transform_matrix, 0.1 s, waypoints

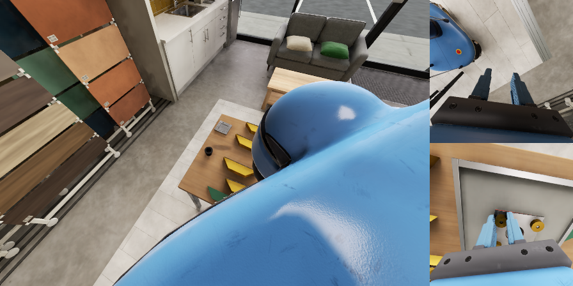R 86 -758 83, 0 0 -100, -73 -69 0, 24. L 90 532 31, 0 0 -100, 38 93 0, 40. Base. Camera 83 -46 854, 41 -36 -84, -66 -75 0
right matrix: 0.686 -0.727 0.001 0.086 -0.727 -0.686 0.000 -0.758 0.001 0.000 -1.000 0.083; gripper: 0.024
left matrix: -0.926 0.378 -0.001 0.090 0.378 0.926 0.002 0.532 0.001 0.002 -1.000 0.031; gripper: 0.040
base: 0.000 0.000 0.000

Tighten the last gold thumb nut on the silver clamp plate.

right matrix: 0.277 -0.961 0.000 0.086 -0.961 -0.277 -0.001 -0.759 0.001 0.000 -1.000 0.085; gripper: 0.034
left matrix: -0.923 0.385 -0.004 0.091 0.385 0.923 0.002 0.532 0.005 0.000 -1.000 0.031
